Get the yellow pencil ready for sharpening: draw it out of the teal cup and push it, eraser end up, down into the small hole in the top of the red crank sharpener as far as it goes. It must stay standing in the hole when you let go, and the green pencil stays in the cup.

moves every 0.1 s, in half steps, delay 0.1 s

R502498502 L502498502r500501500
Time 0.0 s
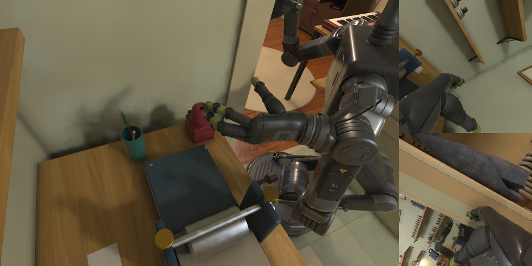C550 R581576465502483402400508497096t515488623i521606624m504606625r487607622l472604602e636655526 L523571336440494580580488559096t515512623i521394624m504394625r487393622l472396602e588649310

L496496504494500497500t500494501i500506501m500506500r500506500l500504502
L485494504483502494500t500489501i500511501m500512500r500512500l500509504
L473492507471502493500t500489501i500512501m500512500r500512500
L465492508465502490500t500488500i500512500m500512500r500512500
L461492510461502488500t500488500i500511500m500512500r500512500l501505503
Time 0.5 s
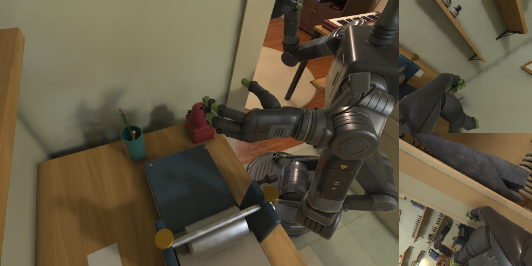C550 R581576465502483402400508497096t515488623i521606624m504606625r487607622l472604602e636655526 L518571337441509580580494560077t515499624i521408626m504407625r488407622l472404606e588641304

L461492510459504488500t500488500i500511500m500512500r500512500l501510503
L461492512459504488500t500487500i500511500m500512500r500512500l501514503
L463492512461502488500t500489500i500512500m500512500r500512500l500516501
L463492512461502488500t500499500i500501500m500501500r500505500l500508500
L463492512461502488500t501490499i500506499m500503499r500505500l500506500
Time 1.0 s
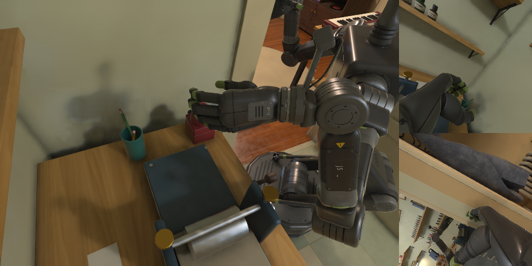C550 R581576465502483402400508497096t515488623i521606624m504606625r487607622l472604602e636655526 L508571339446542573582505557044t515483624i521425626m504424625r488425622l473422609e588621295

L461492512461502490500t499500500i500503500m500503500l500501500
L461492512459502490500t500497500l500502500
L465492512463502490500t500494499i500503500m500501500
L469494511467502490500t502477495i500511498m500505499l500501500
L479494508479502494500t500496500i500503500m500502500
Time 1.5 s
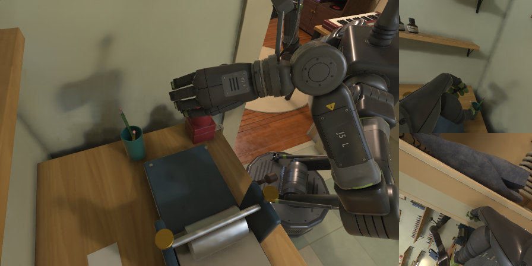C550 R581576465502483402400508497096t515488623i521606624m504606625r487607622l472604602e636655526 L499571340453567557584515552029t516473623i521431625m504427625r488427622l473425609e590597292

L491496505t499506501i500497500m500501500
L500498502498500500500
L502498502
hold
L498502504498500500500
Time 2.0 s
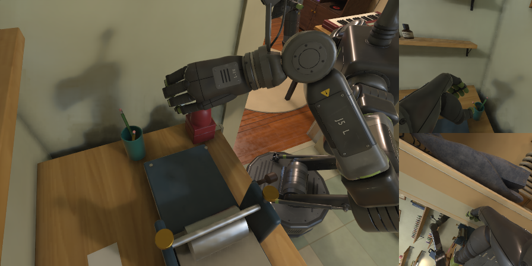C550 R581576465502483402400508497096t515488623i521606624m504606625r487607622l472604602e636655526 L498571341454571554584516551036t515478624i521428625m504428625r488427622l473425609e590593292

L481520508490500497500
L461544512483500494500
L444564516475502493500
L434574517471502491500
L430580519469502491500
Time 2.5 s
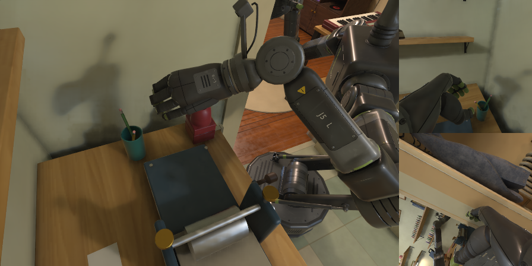C550 R581576465502483402400508497096t515488623i521606624m504606625r487607622l472604602e636655526 L488583343458580543586520547036t515479624i521428625m504428625r488427622l473425609e588584294

L430578519469502491500
L429580521469502493500
L431576521469502493500
L442568518473502493500
L454550513480502496500
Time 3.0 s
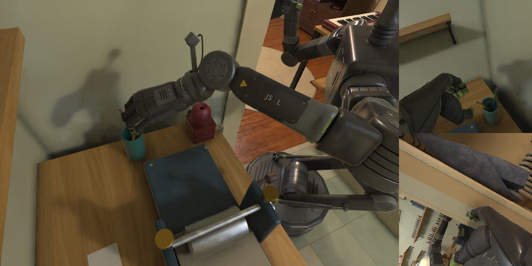C550 R581576465502483402400508497096t515488623i521606624m504606625r487607622l472604602e636655526 L471603346466592521589524540036t515479624i521428625m504428625r488427622l473425609e578569306

L475528507488500499500
L492508503
L502498502498500500500
hold
hold
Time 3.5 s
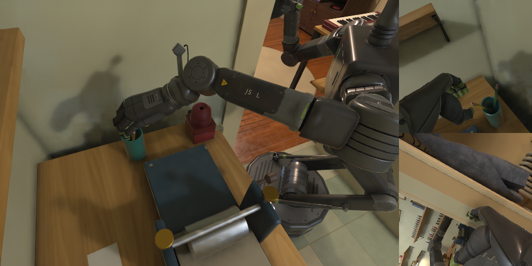C550 R581576465502483402400508497096t515488623i521606624m504606625r487607622l472604602e636655526 L468607347467593516589525538036t515479624i521428625m504428625r488427622l473425609e575567310

R502500502
L502496500
L502500502t500497500i500502500m500503500r500503500l500503500
L497520506500500502500t500495500i500504500m500504500r500505500l500505500
L491540511m500504500r500505500
L489550513t500496500i500504500m500504500r500505500l500505500
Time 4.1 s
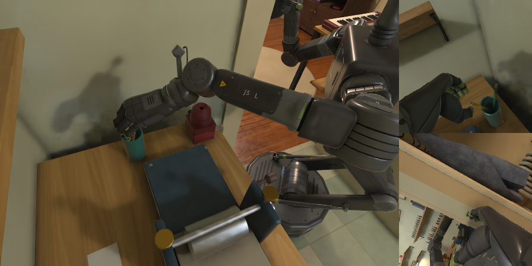C550 R581577465502483402400508497096t515488623i521606624m504606625r487607622l472604602e636655526 L466611348466593516589526538029t515475624i521431625m504432625r488432622l473429609e573568310

L489542513t500497500i500504500m500504500r500505500l500505500
L493532511t500497500i500504500m500504500r500505500l500505500
L495520508t500497500i500504500m500504500r500505500l500505500
L500508504t500496500i500504500m500504500r500505500l500505500
Lt500496500i500504500m500504500r500505500l500505500
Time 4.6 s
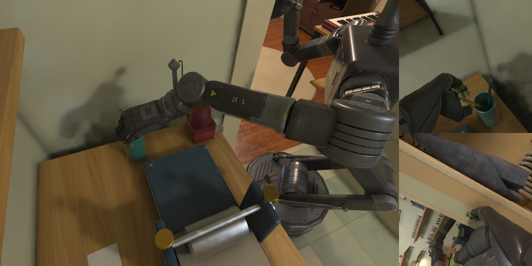C550 R581577465502483402400508497096t515488623i521606624m504606625r487607622l472604602e636655526 L464619350466593516589526538018t515470624i521437625m504438625r488439622l472437609e570569312

Lt500496500i500504500m500504500r500505500l500505500
L502498502t500496500i500504500m500504500r500505500l500505500
Lt500496500i500504500m500504500r500505500l500505500
Lt500496500i500504500m500505500r500505500l500506500
Lt500496500i500504500m500505500r500504500
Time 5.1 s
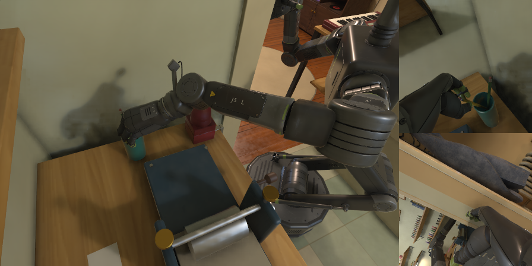C550 R581577465502483402400508497096t515488623i521606624m504606625r487607622l472604602e636655526 L464620350466593516589526538006t515464624i521443625m504444625r488447622l472444609e570569313

L504490500t500496500i500505500m500505500
L504472502498504500500t500501500i500505500m500500499
L502448504494506497500t500499500m500501500r500501500
L501414508489510493500t500495498i500501499m500502499r500502500l500502500e502472516
L501390510485514488500
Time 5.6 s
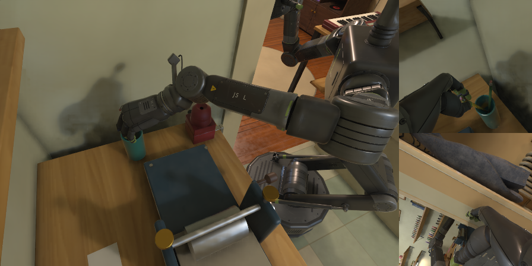C550 R581577465502483402400508497096t515488623i521606624m504606625r487607622l472604602e636655526 L464611350469594514591525534001t516463624i521449625m504446626r487450622l472447609e571566314

L501378512485516488500t500494499m500503499r500502500l500503500
L503376512485518488500t499497499
L510378517483518488500
L528388525481520488500m500504498
L556422542485522492500
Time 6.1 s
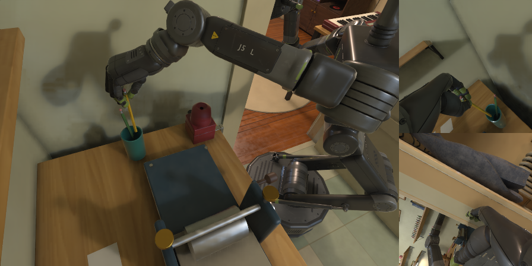C550 R581577465502483402400508497096t515488623i521606624m504606625r487607622l472604602e636655526 L466583353480598505597519517000t516461624i521448625m504446626r487452622l472450609e570555323

L583456555488524495500
L598484561492524497500
L604496561492524495500
L604504563494524495500
L603504567494524495500
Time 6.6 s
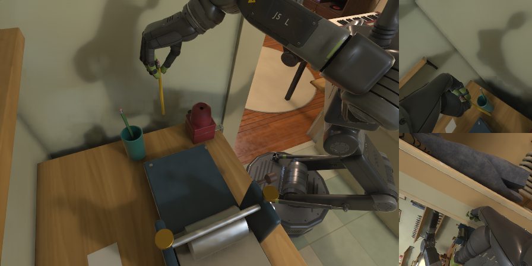C550 R581577465502483402400508497096t515488623i521606624m504606625r487607622l472604602e636655526 L488578367484599500599516496000t516461624i521448625m503447625r487452622l472450609e579552317

L605502567494522495500
L602502565494522495500
L585502553494518497500
L564502541496514498500
L538500522498508498500
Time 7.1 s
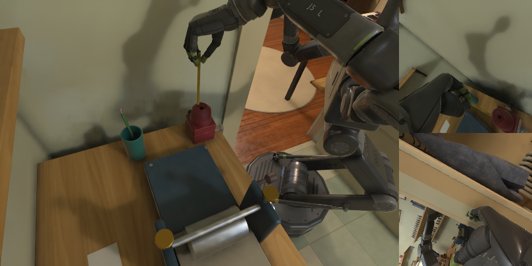C550 R581577465502483402400508497096t515488623i521606624m504606625r487607622l472604602e636655526 L509579381485599498597514479000t516461624i521448625m503447625r487452622l472450609e585550314

L519500510
L506500503500502498500
L502498502
hold
hold
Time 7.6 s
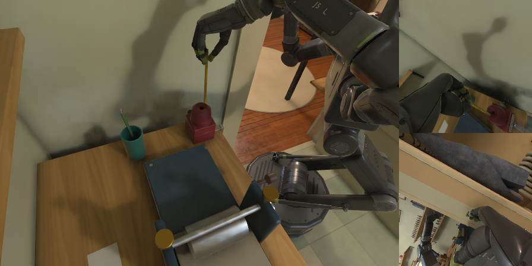C550 R581577465502483402400508497096t515488623i521606624m504606625r487607622l472604602e636655526 L511579382487599498597512477000t516461624i521448625m503447625r487452622l472450609e586550314

hold
hold
hold
L504496500
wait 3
L500512500504500504500
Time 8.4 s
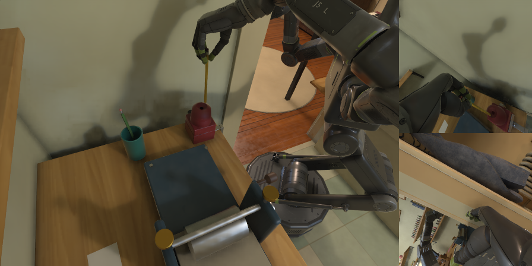C550 R581577465502483402400508497096t515488623i521606624m504606625r487607622l472604602e636655526 L512578382487599498597512477000t516461624i521448625m503447625r487452622l472450609e586550314

L500524500507500509500
L502532500507500509500
L502526500505500507500
L502520500
L502512500
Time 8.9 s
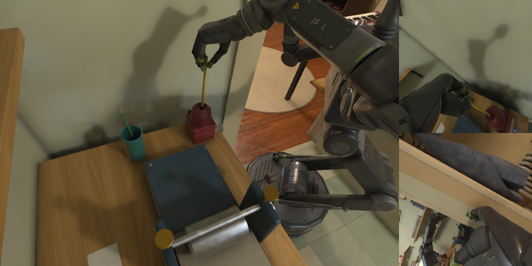C550 R581577465502483402400508497096t515488623i521606624m504606625r487607622l472604602e636655526 L511585383482598503596519478000t516461624i521448625m503447625r487452622l472450609e586554310

L502506500t498497499m501503499
hold
hold
hold
L502500502
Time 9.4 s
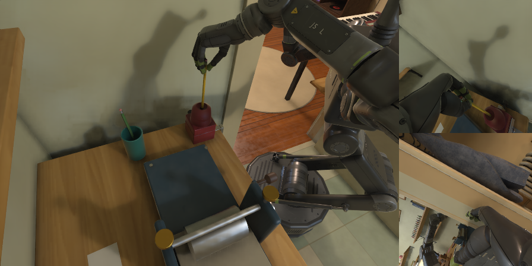C550 R581577465502483402400508497096t515488623i521606624m504606625r487607622l472604602e636655526 L511586383482598502596519478000t516461624i521448625m504446626r487452622l472450609e586555310

L502502502502500498500
L502504502
L502506500
L502510500
L502514500e492512495
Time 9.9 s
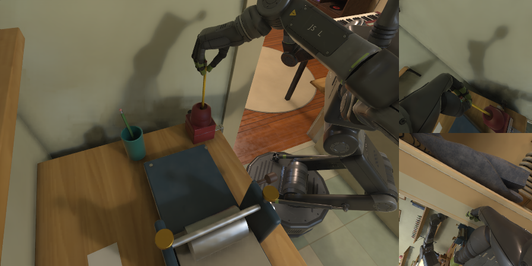C550 R581577465502483402400508497096t515488623i521606624m504606625r487607622l472604602e636655526 L511587383482598503596518478000t516461624i521448625m504446626r487452622l472450609e586555309

L502522500
L502528500
L502536500
L502538500
L502536500
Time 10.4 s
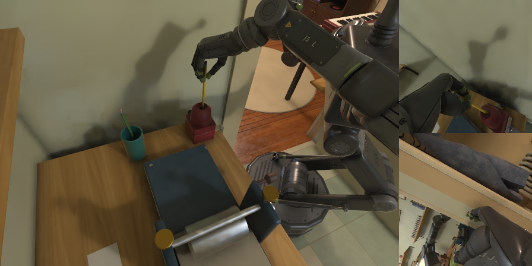C550 R581577465502483402400508497096t515488623i521606624m504606625r487607622l472604602e636655526 L511595383482598503596518478000t516461624i521448625m504446626r487452622l472450609e584559308

L502528500
L502516502
L502506502
hold
hold
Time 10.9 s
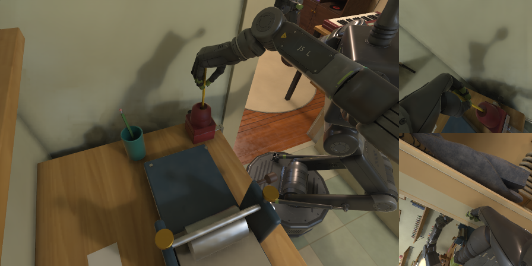C550 R581577465502483402400508497096t515488623i521606624m504606625r487607622l472604602e636655526 L511599383482598503596518478000t516461624i521448625m504446626r487452622l472450609e584560307

L500494500
L500490500
L498488498
L498490498
L498494498
L500500500
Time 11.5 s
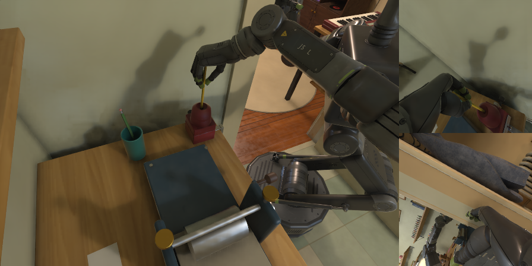C550 R581577465502483402400508497096t515488623i521606624m504606625r487607622l472604602e636655526 L511597382483598503596518478000t516461624i521448625m504446626r487452622l472450609e584560307

L500506500
L502512500
L502514500
L502514500
L502508500
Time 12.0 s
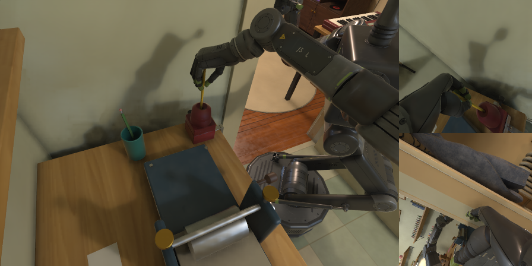C550 R581577465502483402400508497096t515488623i521606624m504606625r487607622l472604602e636655526 L511600382482598504596518478000t516461624i521448625m504446626r487452622l472450609e583561307

hold
hold
hold
L504504502
L504512502
L504522502
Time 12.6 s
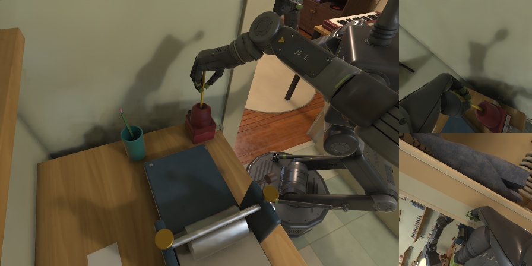C550 R581577465502483402400508497096t515488623i521606624m504606625r487607622l472604602e636655526 L511602382482598503596518478000t516461624i521448625m504446626r487452622l472450609e583561307

L502528500
L502532500
L502532500
L502528500
L502522500
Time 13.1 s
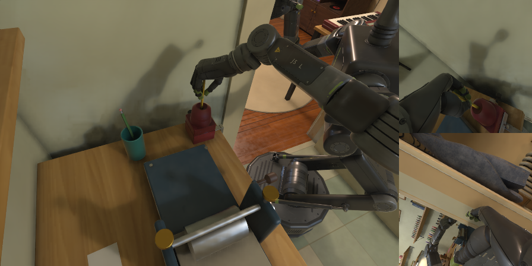C550 R581577465502483402400508497096t515488623i521606624m504606625r487607622l472604602e636655526 L511609382482598503596518478000t516461624i521448625m504446626r487452622l472450609e582564306

L502512502
hold
L502500500
hold
Lt500498500m500504498
Lt500499500m500502499
Lt499500500m500501500
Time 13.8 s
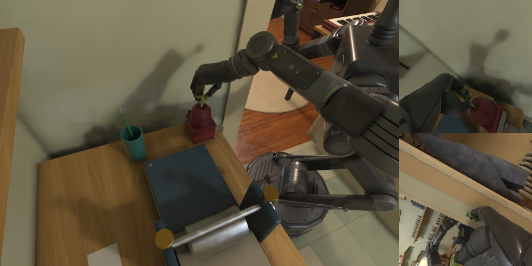C550 R581577465502483402400508497096t515488623i521606624m504606625r487607622l472604602e636655526 L511611382482598503596518478000t516461624i521448625m504446626r487452622l472450609e582565306

L502502500t499501500i500499500m500499500r500499500l500499500
Lt499502500i500498500m500498500r500498500l500498500
Lt499502499i500497500m500498499r500497500l500497500
Lt500503499i500496500m500497499r500496500l500496500
Lt500509500i500491501m500490500r500489500l500490500
Lt500512501i500487501m500487500r500486500l500481500
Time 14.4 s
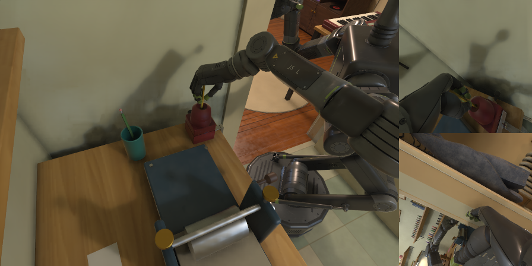C550 R581577465502483402400508497096t515488623i521606624m504606625r487607622l472604602e636655526 L511612382482598503596518478006t515464623i521444624m504443625r488448622l472447609e582565306

Li500489501l500484500
Li500493500r500490500
Ll501496500
Lr500496500
L500496502t500501500i500499500m500499500r500497500
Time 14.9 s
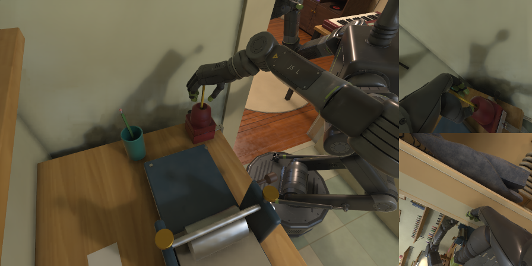C550 R581577465502483402400508497096t515488623i521606624m504606625r487607622l472604602e636655526 L511612382482598503596518478029t515475624i521431625m504431625r487431622l472429609e582565306

L500478502t500507500i500493500m500494500r500493500l500493500
L502454502t500509500i500491500m500491500r500491500l500491500
L502418500
L504392500
L506380501e516462516
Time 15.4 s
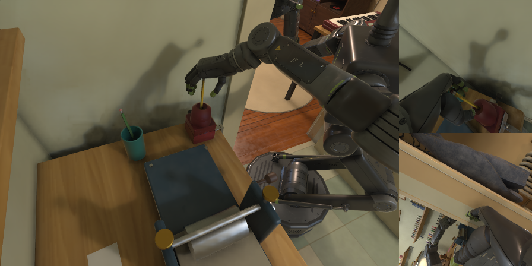C550 R581577465502483402400508497096t515488623i521606624m504606625r487607622l472604602e636655526 L511601382483598503596518478046t515484624i521422625m504422625r487422622l473420610e584560307

L516384500500500502500e519466514
L543396496501500510500e531482495
L569412493502500520500
L577434490502500522500
L565452491502500518500
